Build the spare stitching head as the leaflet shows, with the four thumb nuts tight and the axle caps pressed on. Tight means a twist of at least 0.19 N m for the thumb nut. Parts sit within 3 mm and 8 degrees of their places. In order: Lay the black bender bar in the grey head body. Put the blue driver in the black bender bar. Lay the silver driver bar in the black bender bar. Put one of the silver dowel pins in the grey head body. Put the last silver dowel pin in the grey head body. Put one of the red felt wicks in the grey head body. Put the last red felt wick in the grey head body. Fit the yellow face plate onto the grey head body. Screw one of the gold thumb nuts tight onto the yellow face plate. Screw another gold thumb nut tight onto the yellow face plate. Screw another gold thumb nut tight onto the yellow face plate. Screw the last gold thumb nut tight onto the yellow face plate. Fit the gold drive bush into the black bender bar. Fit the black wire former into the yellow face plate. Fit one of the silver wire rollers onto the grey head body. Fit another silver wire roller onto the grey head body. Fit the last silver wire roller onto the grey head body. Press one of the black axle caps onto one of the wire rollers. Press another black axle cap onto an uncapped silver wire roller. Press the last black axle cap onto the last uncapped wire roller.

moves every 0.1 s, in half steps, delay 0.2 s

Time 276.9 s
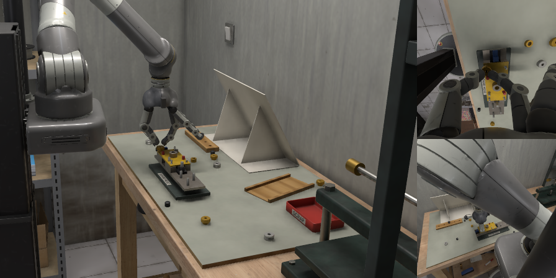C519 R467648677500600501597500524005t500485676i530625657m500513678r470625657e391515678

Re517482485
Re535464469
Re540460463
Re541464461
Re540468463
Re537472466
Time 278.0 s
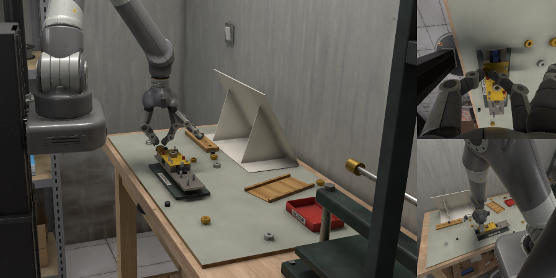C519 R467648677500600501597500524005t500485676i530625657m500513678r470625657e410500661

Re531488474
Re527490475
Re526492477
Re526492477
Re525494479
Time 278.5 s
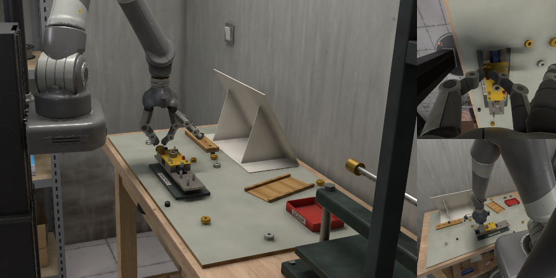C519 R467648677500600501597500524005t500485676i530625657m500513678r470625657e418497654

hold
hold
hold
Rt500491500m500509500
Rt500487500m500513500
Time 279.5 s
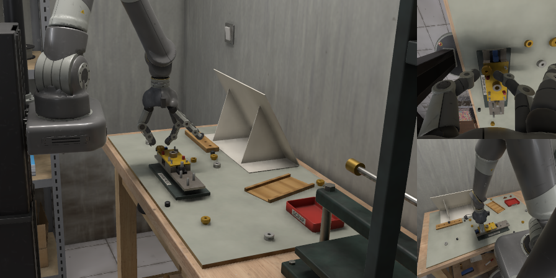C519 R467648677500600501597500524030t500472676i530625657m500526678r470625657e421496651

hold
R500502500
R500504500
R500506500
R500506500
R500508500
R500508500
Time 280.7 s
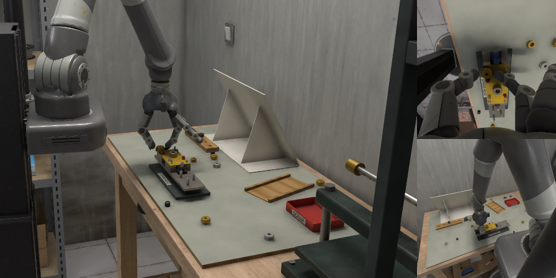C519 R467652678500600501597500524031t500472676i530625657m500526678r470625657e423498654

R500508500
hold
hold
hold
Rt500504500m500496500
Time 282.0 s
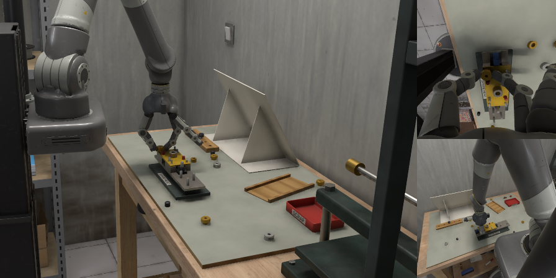C519 R467653678500600501597500524021t500476675i530623659m500521677r470623659e424499655

Rt500504499i500492506m500492498r500492506
Ri500492505r500492505
Ri500493505r500493504
Rm500493498
Rr500495503
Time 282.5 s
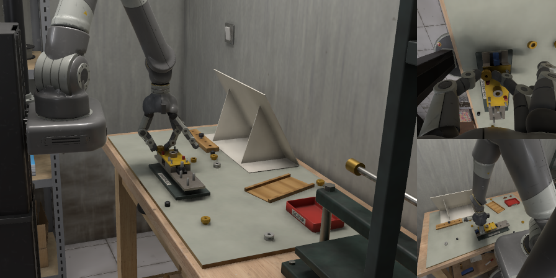C519 R467653678500600501597500524020t500477675i530610669m500520678r470610669e424499655

Rt500503499i500503498m500494498r500495503
Rr500496502
Ri500505497r500499500
hold
hold
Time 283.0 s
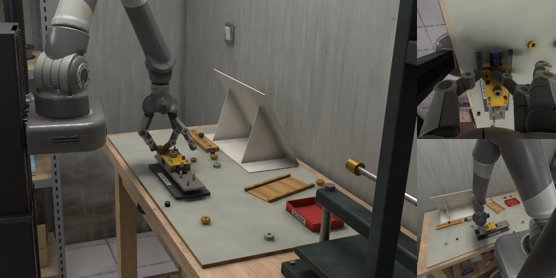C519 R467653678500600501597500524020t500477675i530609669m500521678r470601674e424499655

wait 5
Ri500499501
hold
Rt500504499m500493498r500499501
Rr500498501
Rr500497501
hold
Ri500499500r500498501
hold
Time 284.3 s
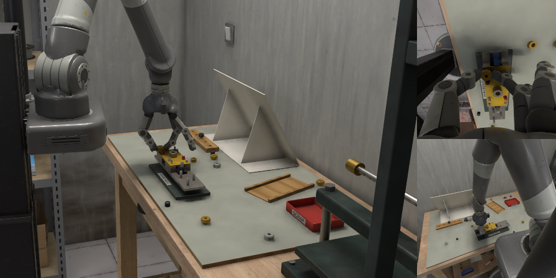C519 R467653678500600501597500524020t500477675i530611669m500521678r470599674e424499655

Ri500498501m500492498r500498501
Ri500494504m500492497r500498501
Ri500493504r500498501
hold
hold
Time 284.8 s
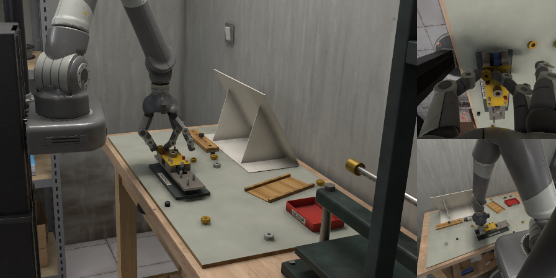C519 R467653678500600501597500524020t500477675i530604672m500520678r470597675e424499655

R500500497500508500500i500496502r500498501
R500500497500520500500
R500500500500526500500
R500500500500530500500t500505499i500497501
R500500500500530500500
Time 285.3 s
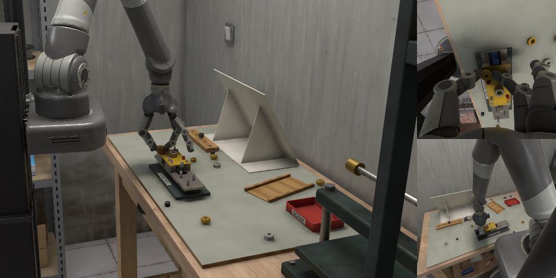C519 R467653678500600501599500512020t500477675i530599675m500520678r470595676e423499656

R500500500500530500500
R500500500500530500500i500498501
R498500499500528500500
R498500499500530500500
R500500500500530500500
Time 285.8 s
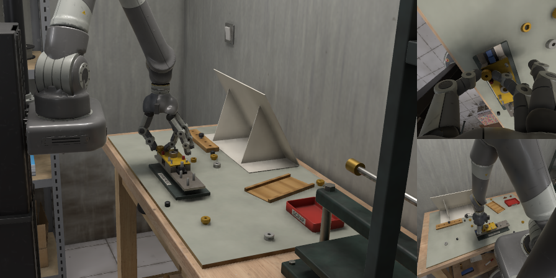C519 R466653677500600501598500482020t500477676i530595676m500521678r470595676e421500658

R500500500500528500500
R498500499500530500500
R498500496500532500500
R498500499502488501500
hold
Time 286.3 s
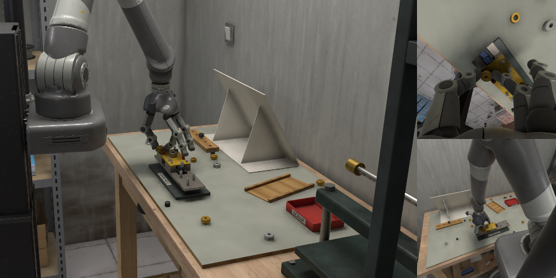C519 R466653678502600500590498456019t500478676i530595677m500520678r470599674e418500660

Rm500491497
hold
hold
R500500500500500500500t500502499m500496499r500498501
Rt500501500m500500501r500501500
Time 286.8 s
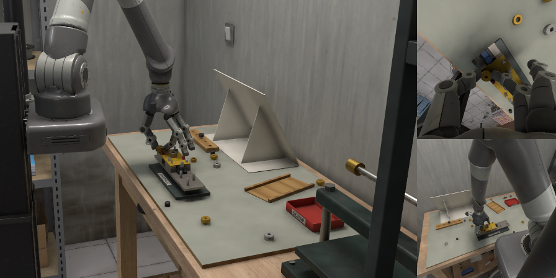C519 R466653678501600501594499466019t500478676i530595677m500520677r470598675e419500659

Rt500499500m500502500r500501500
Rt500497500m500503500r500499500
Rt500495500m500503499r500499500
Rm500503500
hold
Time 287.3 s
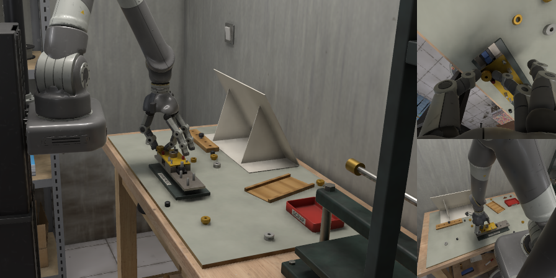C519 R466653678502600501594499467025t500475676i530595677m500523678r470598675e419500659

Rm500501500
hold
hold
Rr500499501
hold
Rr500499500
Rr500499500
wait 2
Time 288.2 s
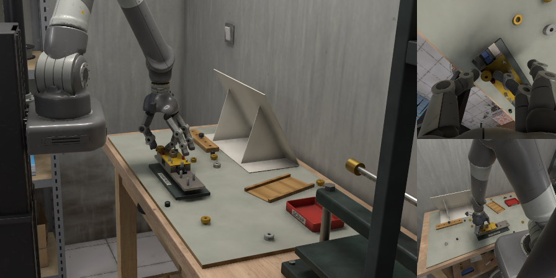C519 R466653678502600501594499467029t500472676i530595677m500525678r470598675e419500659

hold
R498500499500486500500
R498500499500462500500
R500500497500446500500i500511494r500510495
R500500497500440500500t500499500i500517491m500501500r500518489
R500498497500440500500i500520488r500519488
R500498497500440500500i500516489r500516489
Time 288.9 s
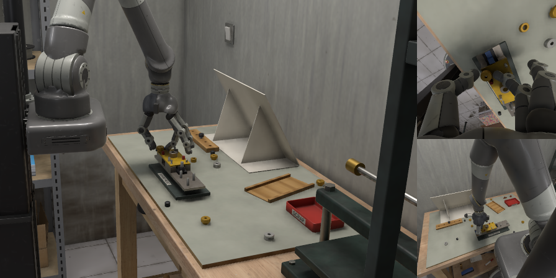C519 R467653678501600501600499491029t500472676i530597675m500525678r470600674e421499657

R500500497499442502500i500512490
R500500500499442502500i500509493m500501500r500506495
R500500500502442501500
R500500500502456501500r500502498
R500500500500480500500i500501499
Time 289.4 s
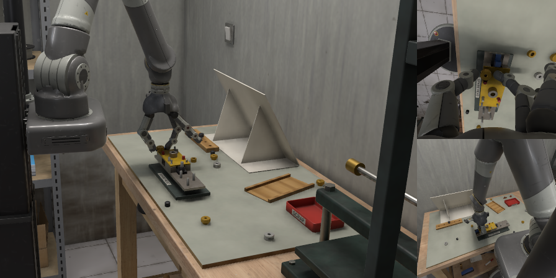C519 R468653678500600501588499548031t500472676i530622659m500526678r470622659e426498653

hold
R498500499
hold
hold
hold
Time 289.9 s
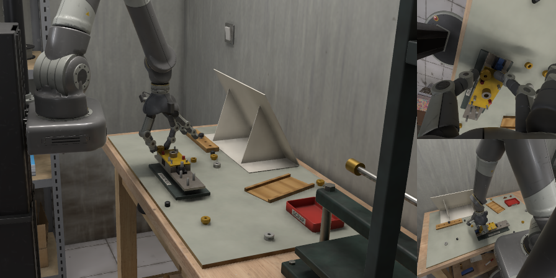C519 R468653679500600502576499565031t500472676i530625657m500526678r470624657e428497651

hold
Rt500505500m500496500
hold
Rt500505500m500496500
Rt500502500m500496500
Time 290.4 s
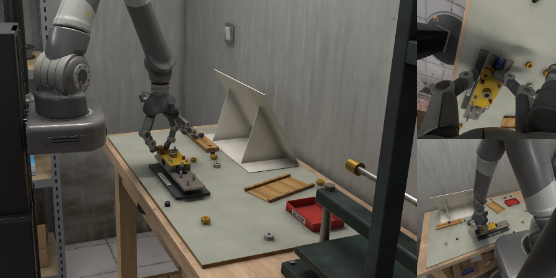C519 R468653679500600502576499565030t500472676i530625657m500526678r470624657e428497651

Rt500499500m500496501
Rt500499500m500496501
Rt500503499i500499501m500498499
Rt500506498i500494505m500495497r500494505
Rt500505499i500493506m500497498r500493506
Rt500505499i500492506m500496499r500492506
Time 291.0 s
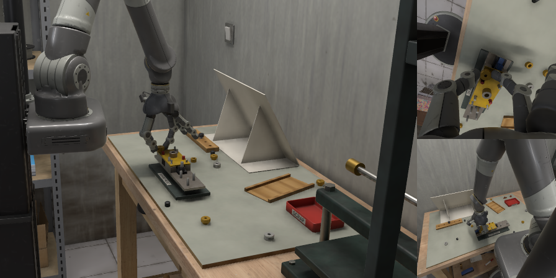C519 R468653679500600502576499565022t500475676i530624657m500520678r470624657e428498651

Ri500493505r500492506
Ri500494505r500493505
Ri500495504
hold
Ri500499500r500498501
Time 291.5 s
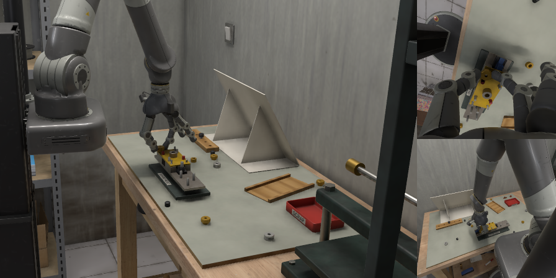C519 R467653679500600502576499565021t500476676i530614665m500521678r470613666e428498651

Ri500499500r500498502
Ri500498501m500495498r500498502
Rt500505499i500497502r500497502
Ri500497502r500499500
Ri500497502
Rm500495498r500498501
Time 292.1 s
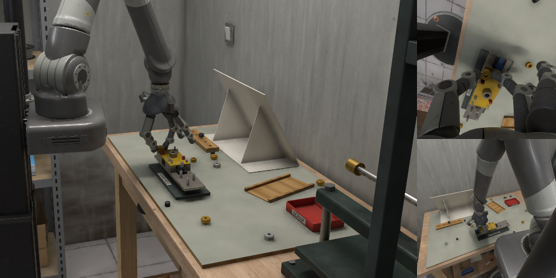C519 R467653679500600502576499565020t500476676i530608669m500520678r470608670e428497651

Ri500498501m500494498r500497502
Rt500505498i500498501r500496502
Ri500498501
Ri500498501r500498501
Ri500497501r500498501
R500500500500504500500t500506498i500497502m500493498
R500500500500514500500r500498501
R500498500500520500500i500498501r500498502
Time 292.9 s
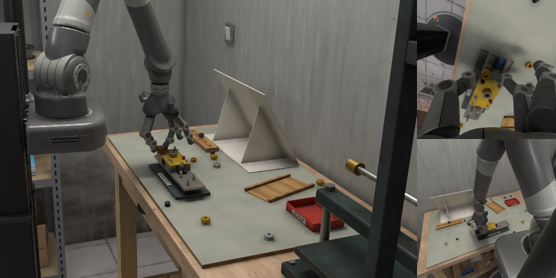C519 R467653679500600502576499564020t500477676i530603672m500520678r470603672e428498651

R500498500500520500500i500497501r500497502
R500500500500520500500i500497501m500492497r500496502
R500500500500520500500i500497501
R500498500500520500500t500506498i500497502r500497501
R500500500500522500500r500498501
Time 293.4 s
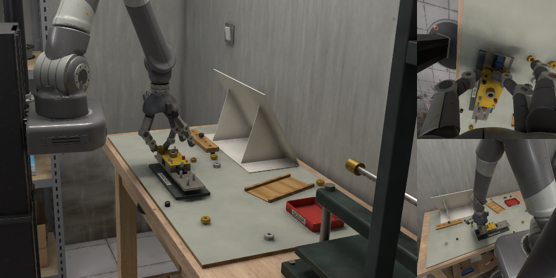C519 R467653678500600502587499549020t500477676i530599674m500520678r470599674e427498652

R500500500500522500500
R500498500500520500500i500498501r500498501
R500498500500520500500
R500500500500520500500
R500500500500520500500
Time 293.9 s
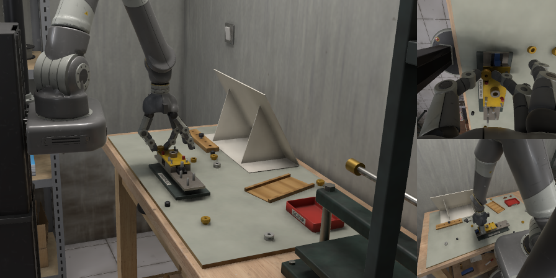C519 R467653678500600501595499531020t500477676i530596676m500520678r470596676e425498654

R500498500500520500500
R499498502500522500500
R499500502500522500500
R500500500500520500500
R498500499500520500500
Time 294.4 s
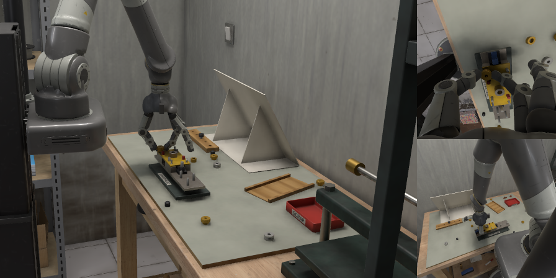C519 R467653678501600501599499510020t500477676i530596676m500520678r470596676e424498655

R498500499500520500500
R500498500500520500500
R500498500500520500500
R500500500500520500500
R500500500500522500500
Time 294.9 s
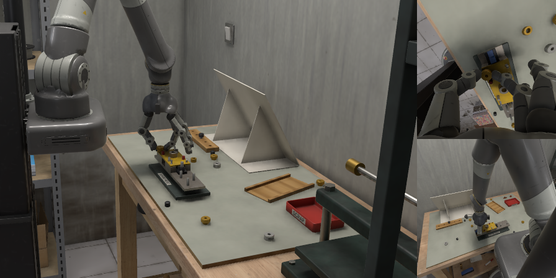C519 R466653677501600501600499490020t500477676i530596676m500521678r470596676e422499656

R500498500500522500500
R500498500500516500500
hold
hold
R498500499500504500500
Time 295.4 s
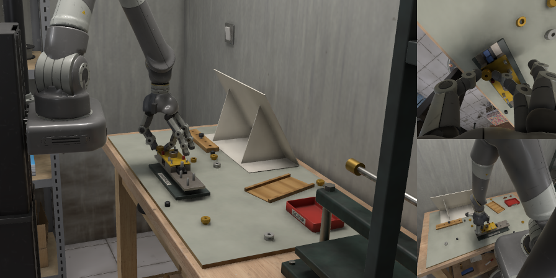C519 R466653677501600501596499473020t500478676i530596676m500521678r470596676e421499657

R498500499500532500500
R500498500500560500500
R498500499500492500500
hold
Rt500504499i500499500m500489497r500497502
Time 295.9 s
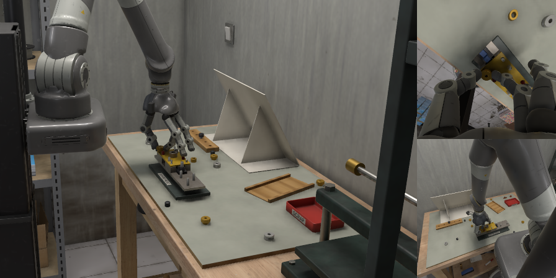C519 R466652677502600500587499451020t500478676i530596676m500521678r470598675e419500659

hold
hold
R500500500500500500500t500504499m500492497r500498501
R500500500t500502500m500497499r500499500
Rt500499500m500501500r500501500
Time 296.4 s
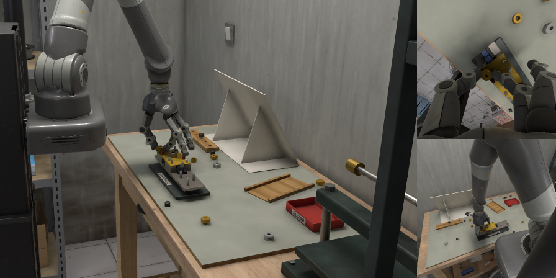C519 R466652677502600500594498466020t500477676i530594676m500520678r470597676e419499658

Rt500498500m500502500
Rt500497500m500503500
Rt500496500m500504500
hold
hold
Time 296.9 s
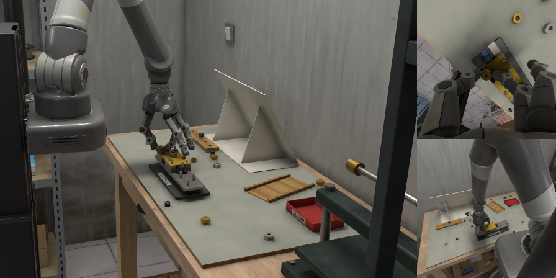C519 R466652677503600500594498466025t500475676i530595676m500524678r470599675e419499658

Rr500498500
hold
Rr500500499
Rr500499500
hold
hold
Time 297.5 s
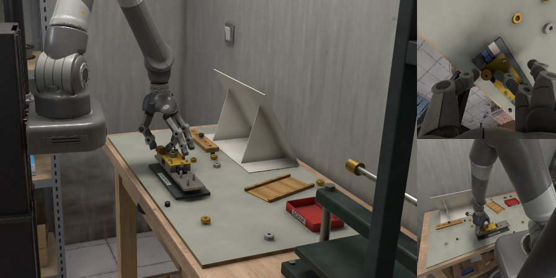C519 R466652677503600500594498466030t500472676i530595676m500526678r470598675e420499658

hold
Rr500498501
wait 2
R500500500500488500500
R498500499500464500500r500498501
R500500497502446501500i500504498r500503499
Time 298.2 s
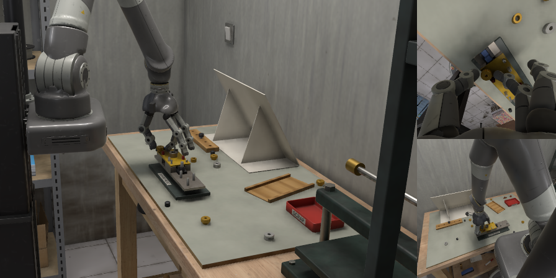C519 R466652677503600500595498468030t500472676i530595676m500526678r470597675e420499658

R501500498502442501500i500517491r500516491
R501500498500440500500t500499500i500520489r500520488
R500500500500440500500i500516490r500519488
R500500500500442500500i500513490r500514490
R501500498500442500500i500510492r500508493
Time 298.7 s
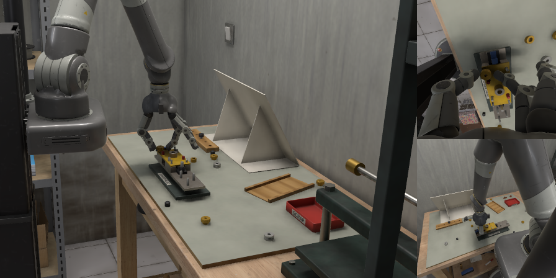C519 R467653678502600502597498526031t500472676i530613666m500526678r470616664e425498653

R500500497499442502500i500508494r500504496
R500498497499454502500
R500498500500478500500r500502498
Rr500501499
hold
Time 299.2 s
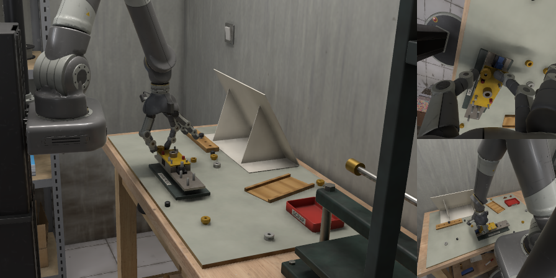C519 R468652678501600502576498565031t500471676i530625657m500526678r470624657e429497650

hold
hold
R500500497
hold
R500500500
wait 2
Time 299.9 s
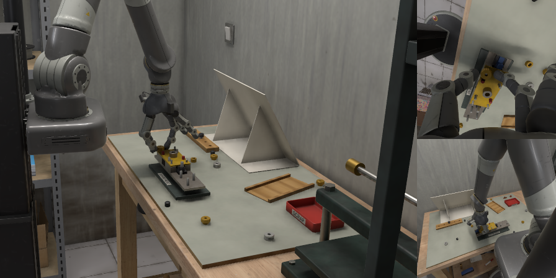C519 R468652678501600502576498564031t500471676i530625657m500526678r470624657e429497650

Rt500506500m500494500
hold
Rt500506500m500494500
Rt500501500m500494500
R500500500t500502499m500498499
Rt500505498i500499501m500494497r500498502
Rt500508497i500494505m500491496r500494505
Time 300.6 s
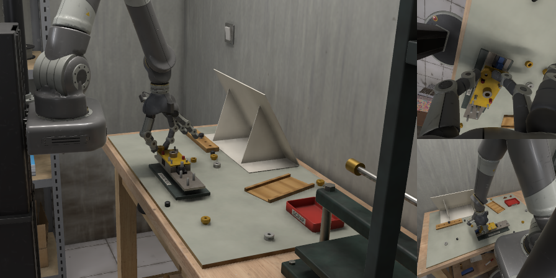C519 R468652678501600502576498564021t500475676i530625657m500520679r470624657e429497650

Rt500507498i500491508r500493506
Rr500492506
Ri500492506r500492506
Ri500492506r500492506
Ri500492505r500492505
Ri500494504r500492505
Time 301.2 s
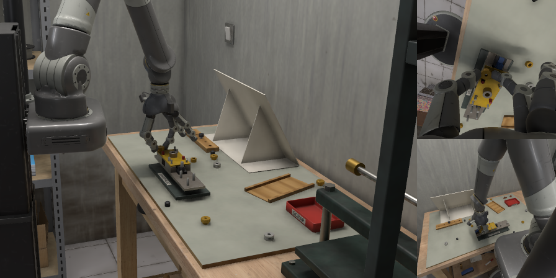C519 R468653678501600502577498564020t500477676i530614666m500520678r470614665e429497650

Rr500492505
Ri500495503r500492505
Ri500496502r500491504
hold
Ri500497501r500495502
